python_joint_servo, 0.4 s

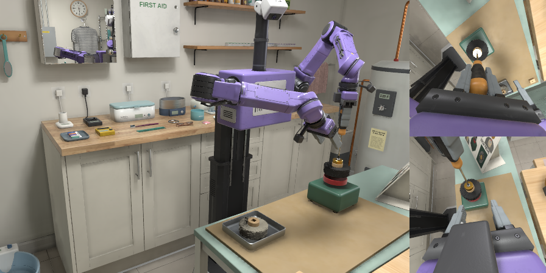R joints 109 51 69 108 -32 -55 -36, 486 -56 307, 1 71 -71, 100 -2 0, 60. L joints 153 11 39 103 -7 -75 -67, 453 72 357, 1 0 -100, 72 -69 1, 30. Torso joints 807. Base. Camera 1137 -1088 657, -77 56 -29, 58 81 2
right.servo_j([1.911, 0.891, 1.211, 1.889, -0.561, -0.960, -0.621])
right.gripper.move(0.060)
left.servo_j([2.671, 0.194, 0.672, 1.795, -0.123, -1.312, -1.173])
left.gripper.move(0.030)
torso.move(0.807)
base.move(0.000, 0.000, 0.000)

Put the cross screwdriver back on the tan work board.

left.servo_j([2.699, 0.190, 0.685, 1.760, -0.075, -1.387, -1.151])
left.gripper.move(0.021)
base.move(0.000, 0.000, 0.001)
